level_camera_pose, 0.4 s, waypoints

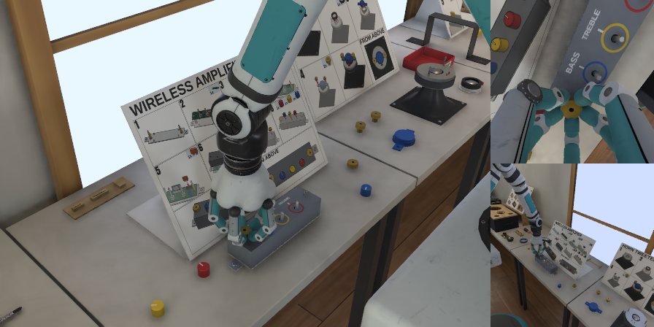R 1 635 686, 2 100 6, 31 5 -95, 18, tips 0 -19 144, 17 -6 144, 10 13 143, -10 13 143, -17 -6 144. Base. Camera 1505, 0 58 81, 100 0 0
R500659421502600506531505405018t500500500i500500500m500500500r500500500l500500500 B500500500

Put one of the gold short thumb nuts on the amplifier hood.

R500659421502600506531505405003t500513492i480508487m492484489r512484487l520504488
